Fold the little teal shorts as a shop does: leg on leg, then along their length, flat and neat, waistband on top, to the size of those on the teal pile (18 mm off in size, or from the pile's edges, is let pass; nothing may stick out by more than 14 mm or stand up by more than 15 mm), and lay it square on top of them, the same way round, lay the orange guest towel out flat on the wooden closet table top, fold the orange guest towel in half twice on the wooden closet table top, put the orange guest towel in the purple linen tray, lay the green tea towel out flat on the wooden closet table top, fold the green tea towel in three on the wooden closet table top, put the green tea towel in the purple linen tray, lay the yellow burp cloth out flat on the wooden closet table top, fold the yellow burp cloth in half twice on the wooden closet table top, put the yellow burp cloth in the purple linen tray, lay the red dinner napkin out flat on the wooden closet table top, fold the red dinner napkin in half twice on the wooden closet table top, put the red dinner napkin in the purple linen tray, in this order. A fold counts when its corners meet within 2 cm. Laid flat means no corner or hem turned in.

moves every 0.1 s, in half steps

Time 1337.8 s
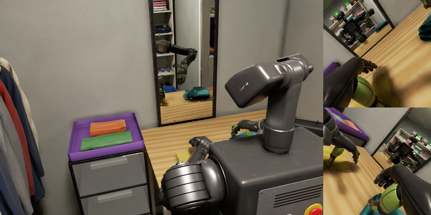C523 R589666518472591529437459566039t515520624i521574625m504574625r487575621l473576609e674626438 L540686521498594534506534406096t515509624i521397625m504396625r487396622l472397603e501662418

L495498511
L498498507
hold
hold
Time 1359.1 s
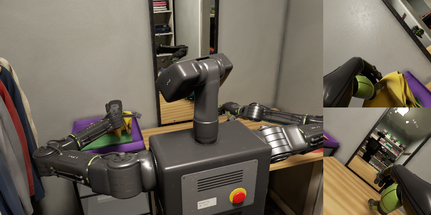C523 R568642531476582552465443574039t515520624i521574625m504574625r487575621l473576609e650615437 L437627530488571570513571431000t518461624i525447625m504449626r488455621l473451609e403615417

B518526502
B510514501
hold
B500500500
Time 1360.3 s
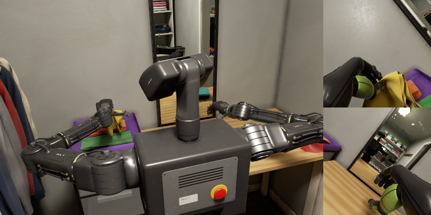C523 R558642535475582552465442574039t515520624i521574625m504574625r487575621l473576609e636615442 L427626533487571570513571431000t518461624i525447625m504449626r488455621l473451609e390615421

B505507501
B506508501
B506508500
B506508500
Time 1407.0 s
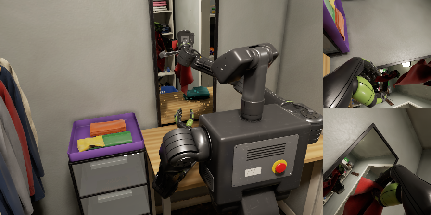C523 R524550558507538592503407538000t517544622i521557625m504555624r487552621l473554609e589589504 L525637546521438576596500473041t515481625i521425626m504425625r487424622l473422609e495673447

hold
hold
hold
hold
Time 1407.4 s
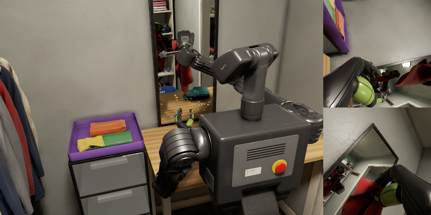C523 R524550558507538592503407538000t517544622i521557625m504555624r487552621l473554609e589589504 L525637546521438576596500473041t515481625i521425626m504425625r487424622l473422609e495673447

L504492502503496500500
L506484508504494499500
L509474513506492498500
L511470515507490500500
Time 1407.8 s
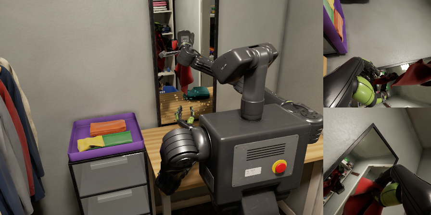C523 R524550558507538592503407538000t517544622i521557625m504555624r487552621l473554609e589589504 L526633548517436575598500478041t515481625i521425626m504425625r487424622l473422609e498672450

L510470517507488500500
L510472517509488499500
L509472516509488499500
L506474515506488498500e520476537
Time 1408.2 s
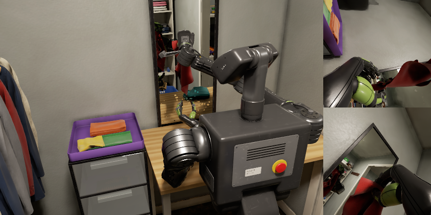C523 R524550558507538592503407538000t517544622i521557625m504555624r487552621l473554609e589589504 L527628552509431572599500487041t515481625i521425626m504425625r487424622l473422609e505668456

L506476515506492498500e510472537
L505478516504494499500e509474533
R500496497 L505478516e506476525
L503480515r500501500e502478523
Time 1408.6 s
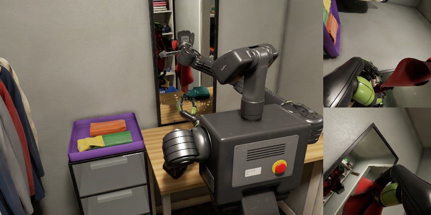C523 R524550558507538592503407538000t517544622i521557625m504555624r487552621l473554609e589589503 L528623556506429570600500491041t515481625i521425626m504425625r487424622l473422609e506663463

L502480513e500478520
L502482513i500501500m500501500l500501500e500480520
L502482513e500482520
L501486512e500482517
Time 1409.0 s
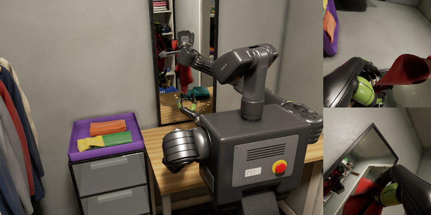C523 R524550558507538592503407538000t517544622i521557625m504555624r487552621l473554609e589589503 L528620559506429570600500491041t515481625i521426626m504426625r487425622l473423609e506659467

L500486507e498484514
L501490504e497486512
L501496502
hold
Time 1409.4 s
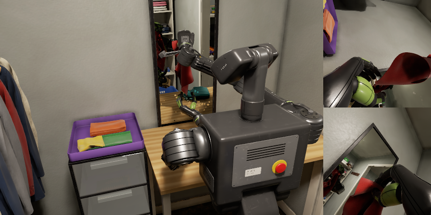C523 R524549558507538592503407538000t517544622i521557625m504555624r487552621l473554609e589589503 L528619561506429571600500491040t515481625i521426626m504426625r487425622l473423609e505656469

hold
L500496497
hold
hold
L500496497
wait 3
L500498497t501496500i500502500m500501500r500503500l500503500
L499500496t501489498i500506499m500503499r500506500l500506500e495492506
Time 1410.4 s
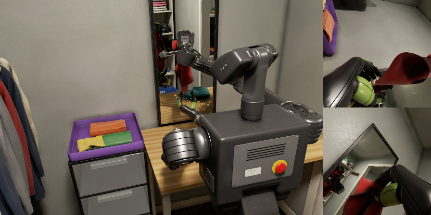C523 R524549558507538592503407538000t517544622i521557625m504555624r487552621l473554609e589589503 L528618561506429571600500491040t515480625i521426626m504426625r487426622l473424609e505656469

L501500494t500494500i500505500m500505500e491490509
Lt500496500i500505500m500505500r500505500l500505500e493492508
L500500497i500504500m500504500r500503500
Lt500496499m500501499
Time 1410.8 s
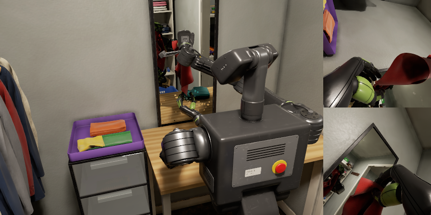C523 R524550558507538592503407538000t517544622i521557625m504555624r487552621l473554609e589589503 L528619560506429571600500491026t515474624i521433625m504431625r488432622l473430609e503655470

Lt501484496i500508498m500504499r500501500
Lt500497500i500504500m500504500r500505500l500505500
L502496496t500500501r500505500e499492506
Lt499504502i500501501m500503501e498490507
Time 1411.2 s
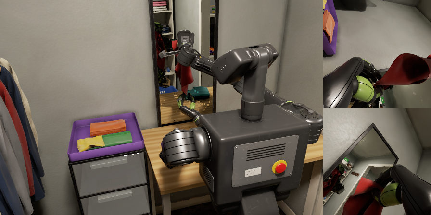C523 R524549558507538592503407538000t517544622i521557625m504555624r487552621l473554609e589589503 L528619560506429571600500491015t515467623i521438625m504435625r488437622l473434609e503654470

L500496497t500499500i500501500m500500501l500502500
Lt501487496i500507498m500503499
Lt500496499i500502499m500501499
Lt501491498i500505499m500504499r500505500l500505500
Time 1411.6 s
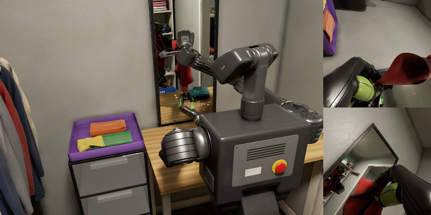C523 R524550558507538592503407538000t517544622i521557625m504555624r487552621l473554609e589589504 L528619560506429571600500491005t516460622i521443624m504438624r488438622l473436609e503654470

Lt499504503i500500502m500503501
Lt499502502m500503501
Li500500501m500504501
Lt501488496i499507497m500504498r500505500l500504500
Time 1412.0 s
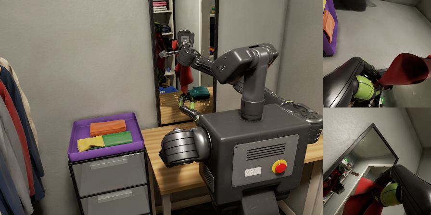C523 R524549558507538592503407538000t517544622i521557625m504555624r487552621l473554609e589589504 L528619560506429571600500491006t515463624i521443626m504441626r488443622l473441609e503654470

Lt500496500i500506500m500505500l500505500
Lt500498501m500505500r500505500l500505500
Lt500504501i500498500r500505500l500505500
Lm500505500r500505500l500505500
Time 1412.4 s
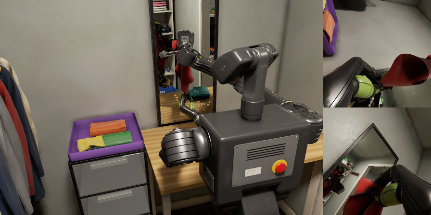C523 R524549558507538592503407538000t517544622i521557625m504555624r487552621l473554609e589589503 L528619560506429571600500491000t515460625i521446626m504447625r487449622l473447609e503654470

Lm500505500r500504500l500504500
Lm500505500
Lt501487496i500507498m500502498l500500499
Lt503474489i499514495m501504496l500499500
